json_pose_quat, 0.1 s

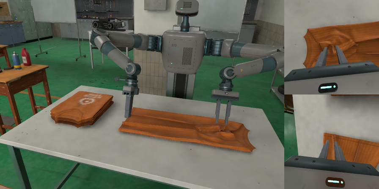R 659 -218 69, 35 -1 -94, -94 0 -35, 22. L 574 280 71, 42 0 -91, 8 -100 3, 36. Base. Camera 1552 116 627, -88 -25 -41, -28 96 1
{"right": {"position": [0.659, -0.218, 0.069], "rotation": [0.123, -0.696, 0.696, -0.127], "gripper": 0.022}, "left": {"position": [0.574, 0.280, 0.071], "rotation": [0.007, 0.976, 0.040, 0.213], "gripper": 0.036}, "base": [0.000, 0.000, 0.000]}

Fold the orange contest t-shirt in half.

{"right": {"position": [0.658, -0.186, 0.077], "rotation": [0.088, -0.702, 0.702, -0.088], "gripper": 0.016}, "left": {"position": [0.588, 0.281, 0.078], "rotation": [0.004, 0.986, 0.072, 0.152]}}
